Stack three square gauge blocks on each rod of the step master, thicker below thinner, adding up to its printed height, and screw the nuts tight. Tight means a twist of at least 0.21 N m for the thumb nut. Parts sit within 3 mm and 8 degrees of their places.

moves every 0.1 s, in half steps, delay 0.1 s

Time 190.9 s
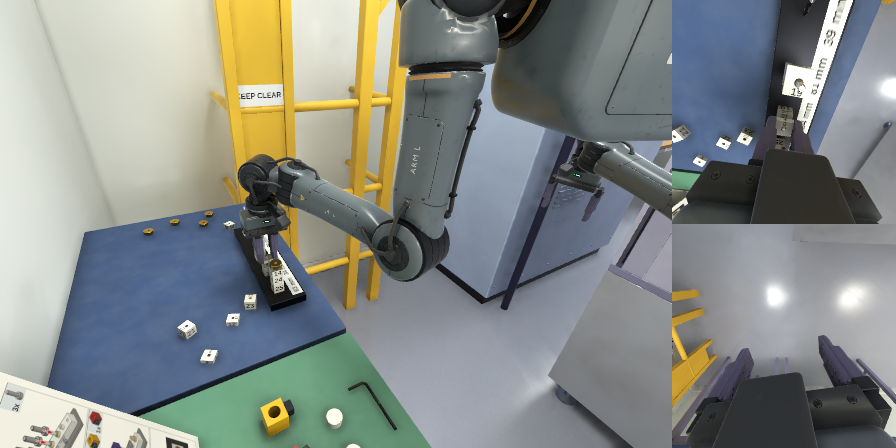C529 R663600455500600500564500423094e667563369 L459616412500600500588500547023e528566357

L500510500
L500510500
L500512500
L500508500
hold
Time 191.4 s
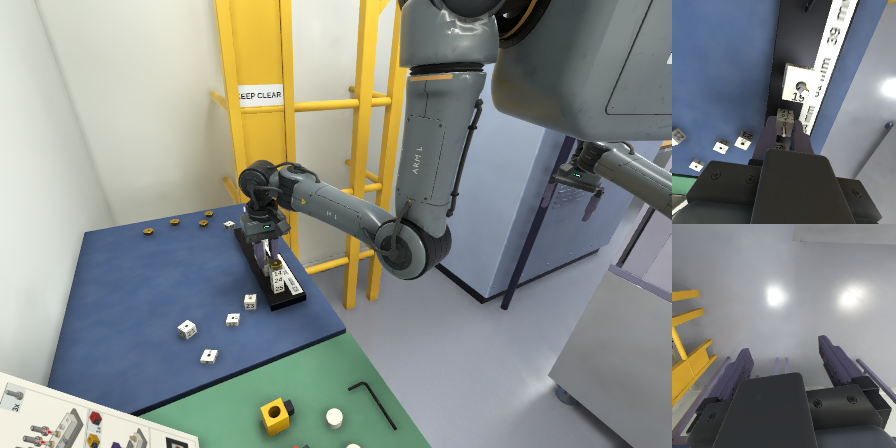C529 R663600455500600500564500423094e667563369 L459618412501600500588500547023e529566359

hold
L500502500500502502517
hold
L502502500500500500500
hold
hold
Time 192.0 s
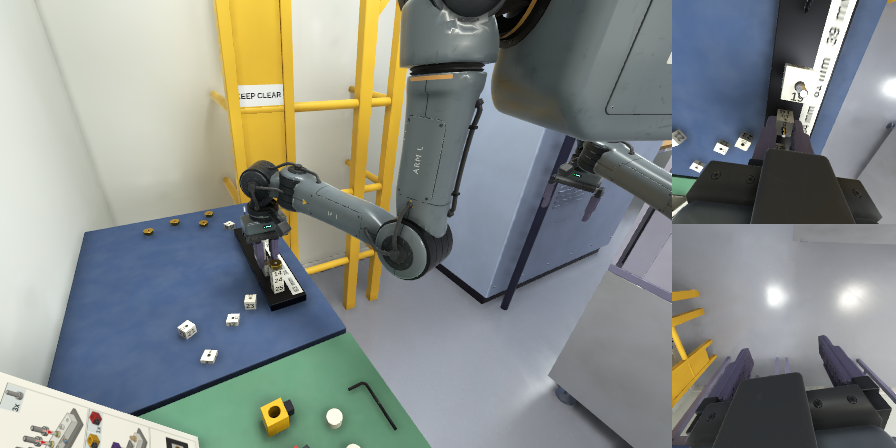C529 R663600455500600500564500423094e667563369 L459618412500600500589500546027e529566358

hold
L498498500
hold
hold
L500488500500502500500
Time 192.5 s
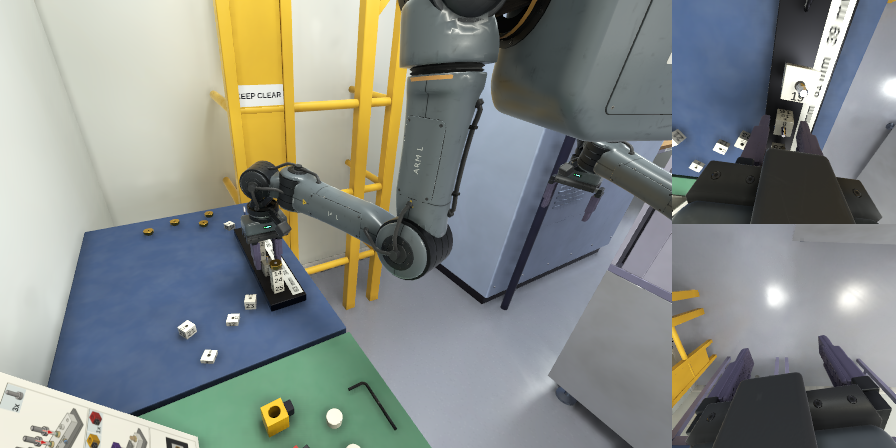C529 R663600455500600500564500423094e667563369 L459619412500600500589500546040e529566358

L500472500500504500500
L498452500500516500500
L496434503500526500500
L487432519500530500500e457496498
L475440539500532498500
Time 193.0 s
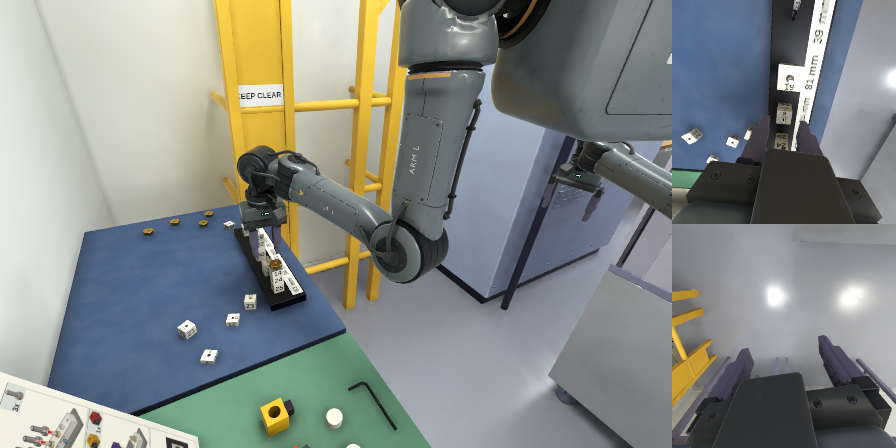C529 R663600455500600500564500423094e667563369 L458606412500600500594500533040e523565355

L459456563500532500500
L449472577500532500500
L444484582500530500500
L443492584500530500500
L443496584500532500500
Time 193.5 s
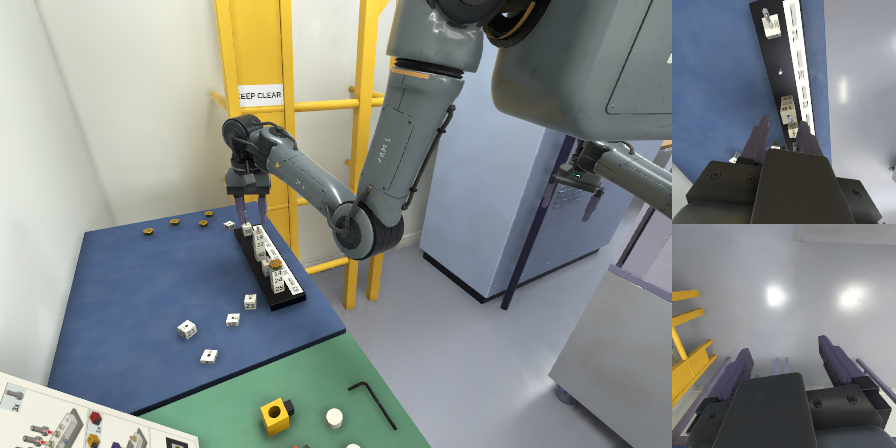C529 R663600455500600500564500423094e667563369 L445597431500600500600500503040e507563374

L444496584500532500500
L443498586500530502500
L443498586502530502500
L444498584502532500500
L446500579502532502500
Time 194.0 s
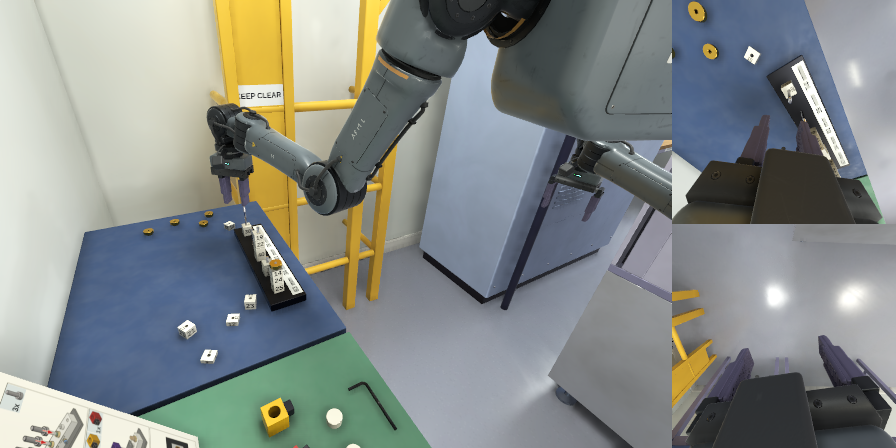C529 R663600455500600500564500423094e667563369 L429597455501600500596499473040e494552397

L452504572502530502500
L460508560500530502500
L470514546500532502500
L478520533502528502500
L489520518502518500500
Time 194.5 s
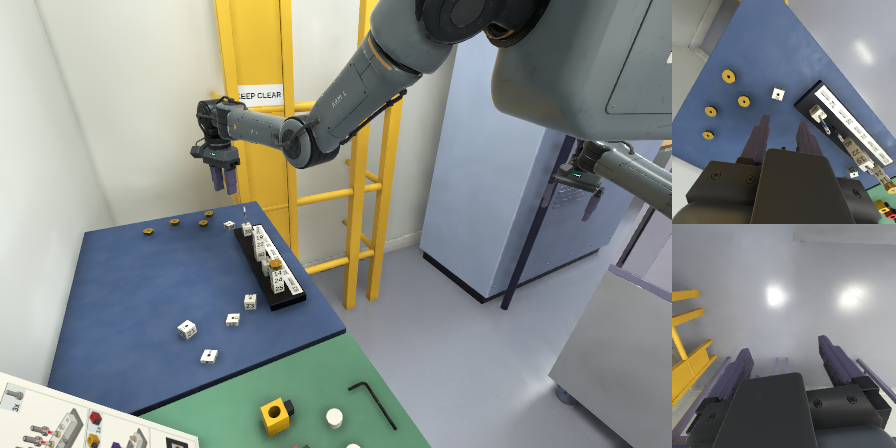C529 R663600456500600500564500423094e667563369 L418599472500600499584500445040e483537410

L499516506
L500510500
hold
hold
hold
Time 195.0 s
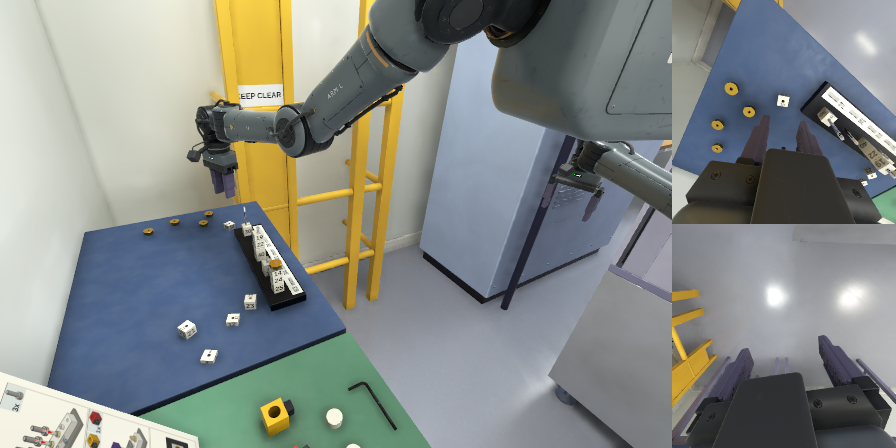C529 R663600455500600500564500423094e667563369 L417601473500600500581500441040e482536411

R500504500 L500504500
R500516500e500518500 L500516500e502518502
R500532500e502536500 L500532500e502536502
R500544500e500544500 L502546500e500544500
R500550500e496542499 L500552500e498540500
R500550500e495542497 L498548500e498538500
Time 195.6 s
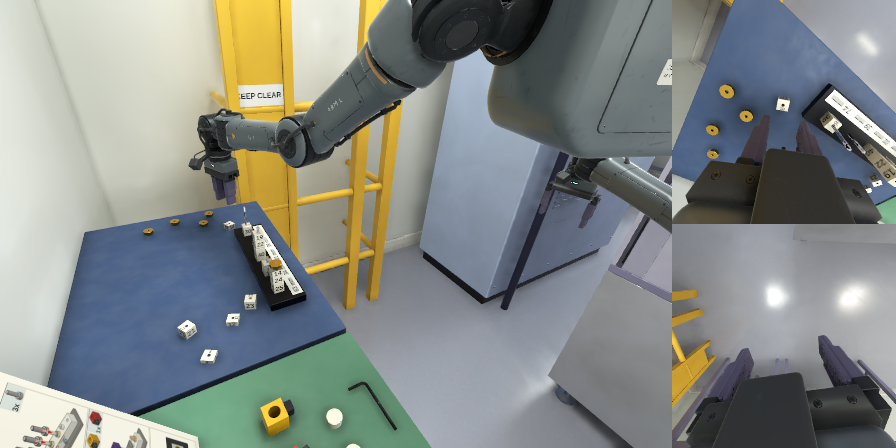C529 R663608456500600500564500423094e666571369 L417610473500600500581500441040e482544411

R500544500e498540498 L498542500e500540500
R500538500e502540500 L500538500e502542500
R500532500e506540501 L502532500e502544500
R500518500e507532503 L500518500e502536498
R500506500e504514501 L500506500
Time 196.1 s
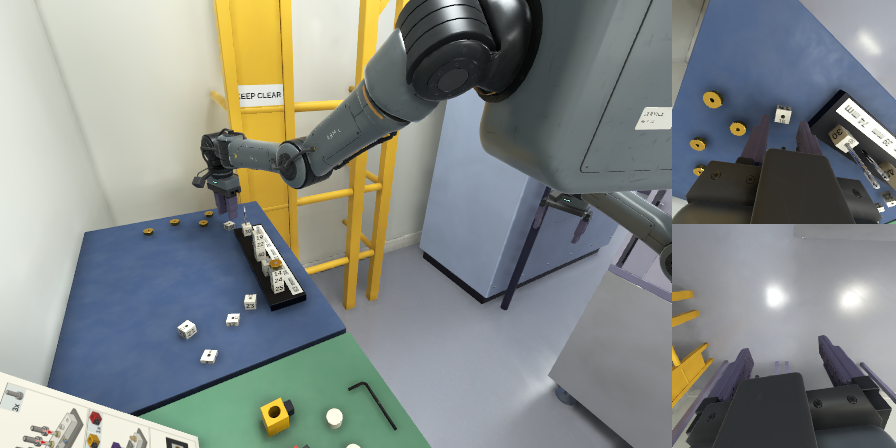C529 R663619455500600500564500423094e667582369 L417621473500600500581500441040e483556411

hold
hold
L500502500
hold
R500500500 L498508500
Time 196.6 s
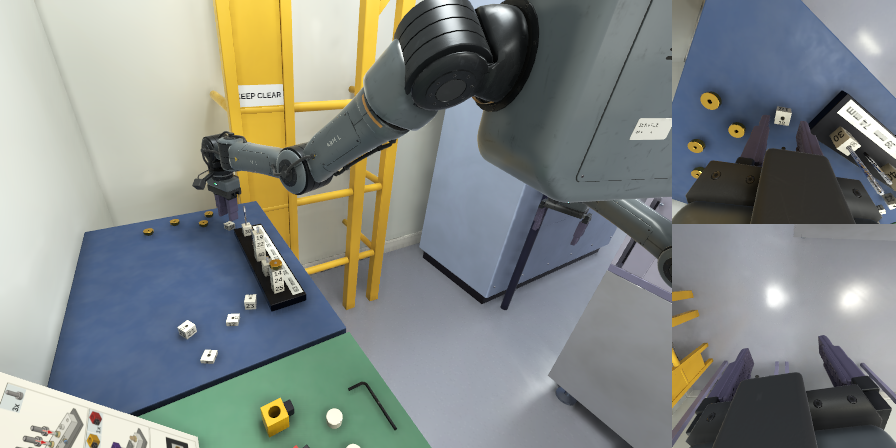C529 R663619455500600500564500423094e667582369 L417621473500600500581500441040e482555411

L498520500
L498528500
L500534502
L500532502
L500522500
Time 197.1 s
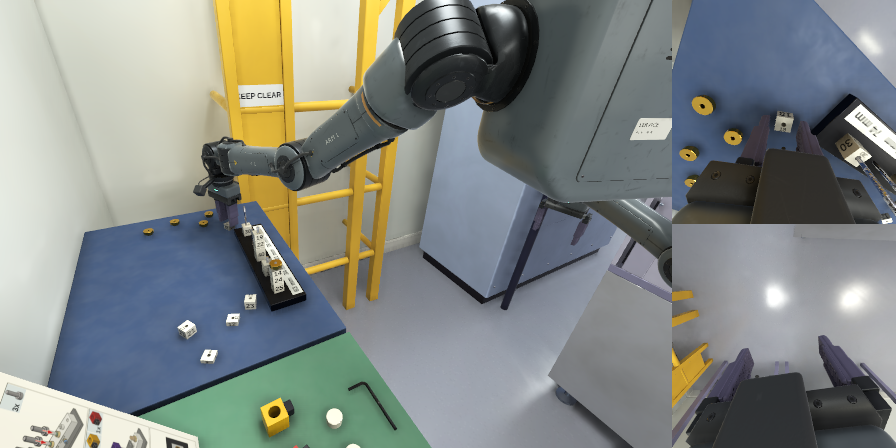C529 R663619455500600500564500423094e667582369 L417628473501600500581500441040e481553413

L500510500
L500504500
hold
hold
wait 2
L500500500500500502460
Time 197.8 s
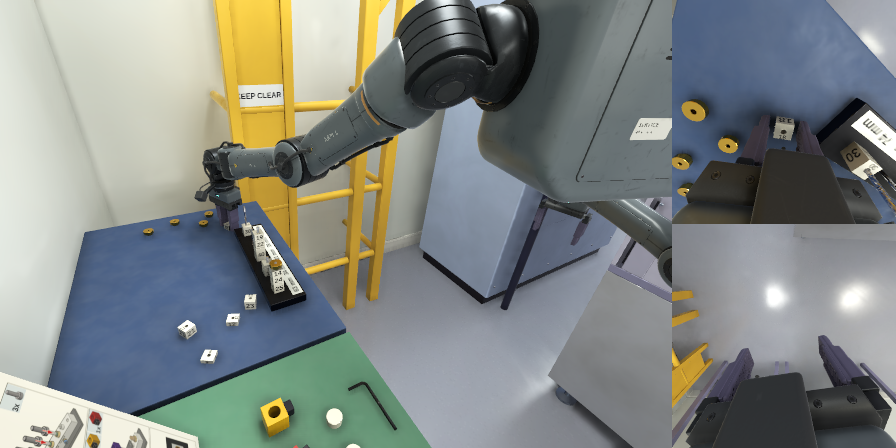C529 R663619455500600500564500423094e667582369 L417630473500600500581500441040e481552413

hold
hold
hold
hold
hold
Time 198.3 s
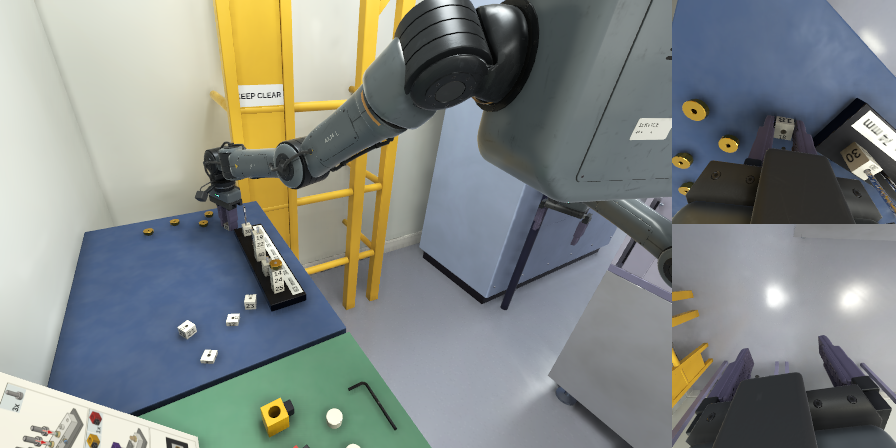C529 R663619455500600500564500423094e667582369 L417630473499600500581501441023e481553413

hold
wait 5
L500496500
L500486500
L500476500
L502470500
